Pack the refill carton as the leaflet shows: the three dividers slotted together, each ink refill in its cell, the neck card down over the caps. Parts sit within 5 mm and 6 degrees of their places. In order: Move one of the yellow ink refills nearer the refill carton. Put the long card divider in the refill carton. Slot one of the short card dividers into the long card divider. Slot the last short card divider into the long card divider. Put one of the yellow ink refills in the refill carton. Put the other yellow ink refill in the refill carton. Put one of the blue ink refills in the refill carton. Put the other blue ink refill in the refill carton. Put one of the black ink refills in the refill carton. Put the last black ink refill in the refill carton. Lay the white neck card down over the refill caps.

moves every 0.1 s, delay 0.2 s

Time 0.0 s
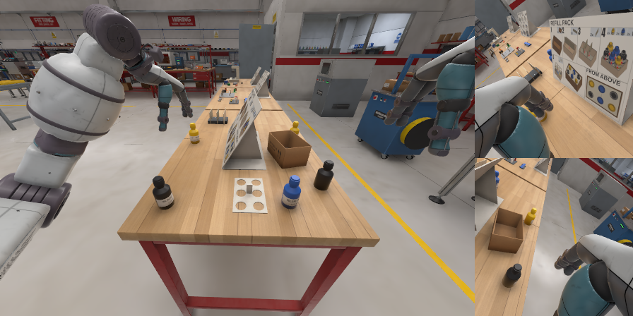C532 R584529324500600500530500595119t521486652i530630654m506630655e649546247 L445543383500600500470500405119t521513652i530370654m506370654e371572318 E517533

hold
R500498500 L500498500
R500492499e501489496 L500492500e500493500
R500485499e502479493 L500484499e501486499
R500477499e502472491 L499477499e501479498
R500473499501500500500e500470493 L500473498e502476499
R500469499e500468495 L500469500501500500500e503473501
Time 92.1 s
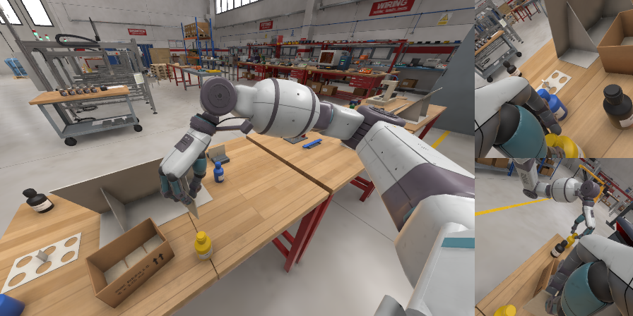C534 R469576324494600498431495428000t521549653i530566654m506568654e597547355 L360610246500600500525500403020t521464653i529425654m506422654e388617129 E466534

R539499524e536497481 Lt502484496
R534499521e529495483
R527500516
R519500511
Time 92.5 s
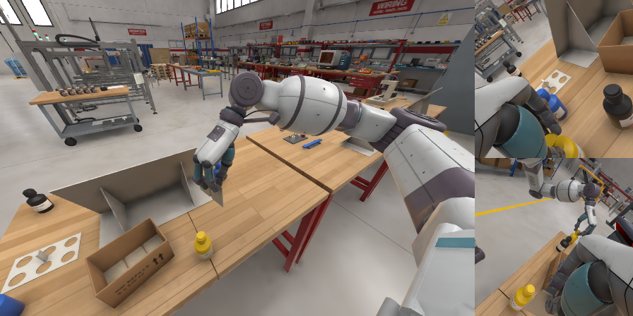C534 R485575333494600498431495428000t521549653i530566654m506568654e612546348 L360610246500600500525500403020t521464653i529425655m506422654e388618129 E466534

R511501507
R505501504
hold
hold
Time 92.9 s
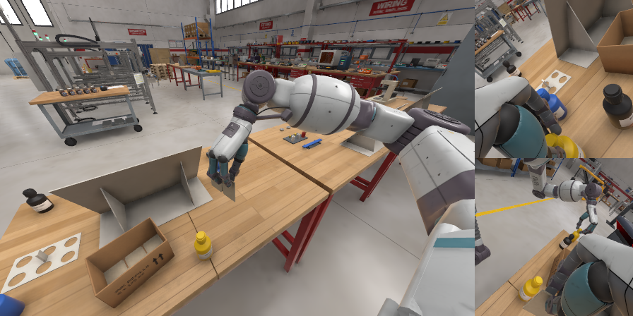C534 R491575337495600498431495428000t521549653i530566654m506568654e617545345 L360610246500600500525500403020t522464653i529425655m506422654e388617129 E466534

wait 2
L501500500
L501502500
L500504500
L500504500
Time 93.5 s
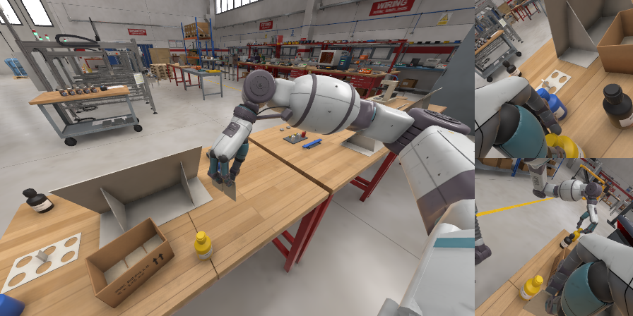C534 R491575337495600498431495428000t521549653i530566654m506568654e616545345 L360610246500600500525500403020t522464653i529425655m506422654e388618129 E466534

L500503499
hold
hold
hold
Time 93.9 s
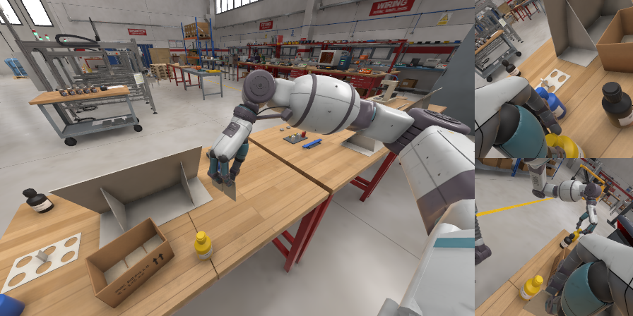C534 R491575337495600498431495428000t521549653i530566654m506568654e616545345 L360612246500600500525500403020t522464653i529425655m506422654e389618129 E466534

Lt500488497i500505498m501507497
Lt500496499i500502499m500502499
Lt500501500i500499500m500499500
hold
Lt500501500i500499500m500499500
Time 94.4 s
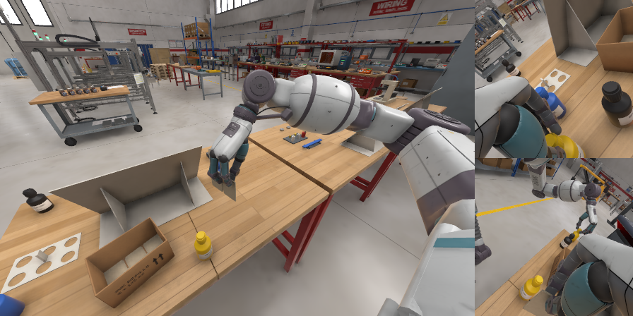C534 R491575337495600498431495428000t521549653i530566654m506568654e616545345 L360612246500600500525500403022t521465653i530425654m506421654e389618129 E466534

Li500499500
Lt500503500i500497500m500497500
Lt500506500i500491500m500493500
Lt500508500i500488500m500490500
Lt500505500m500493500
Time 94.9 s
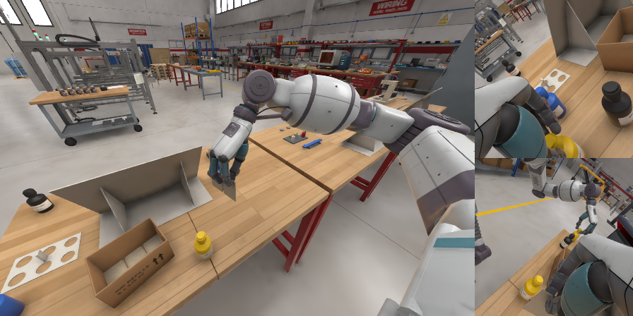C534 R491575337495600498431495428000t521549653i530566654m506568654e616545345 L360612246500600500525500403030t521469654i530420654m506417654e389618129 E466534

Lm500498500
hold
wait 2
L500498500
L500496500
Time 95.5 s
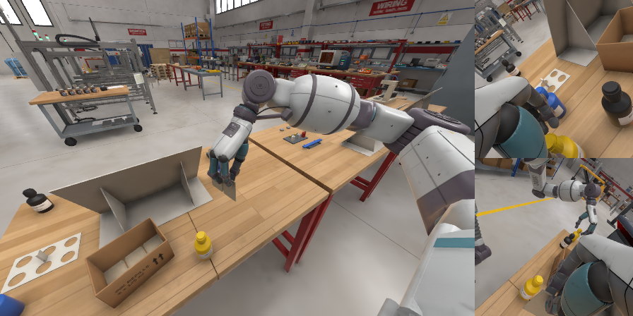C534 R491575337495600498431495428000t521549653i530566654m506568654e616545345 L360612246500600500525500403042t521474653i530411654m506411654e389618129 E466534

L500490500
L500486501t500499500
L499481503
L498478507500499500500t500498500i500501500m500501500
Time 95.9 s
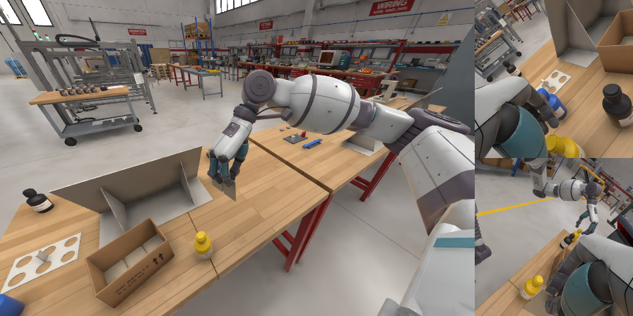C534 R491575337495600499431495428000t521549653i530566654m506568654e616545345 L360608246500600500525500403042t521473653i530411654m506411654e387616130 E466534

L495477515500497500500t500496499
L492478523500495500500t501492499i500504500m500502500
L490479531500493500500t500498500i500502500m500503500e468479526
L490480537501492500500t500499500m500501500e468479531
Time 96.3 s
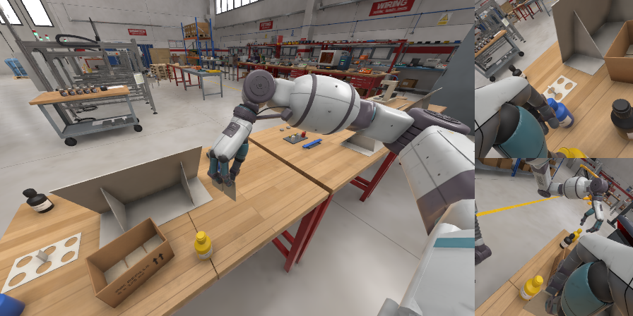C534 R491575337495600499431496428000t521549653i530566654m506568654e616545345 L358600252500600500529500404036t521469653i530412654m506412654e377609135 E466534

L488481539501491500500t500495499i500504499m500503499e470481535
L486481538501491500500t500499500i500503500m500503500e473482537
L487482534501492500500t500501500i501500500m500501500e478487537
L490485530501494500500t500497500i500502500m500501500e484492534
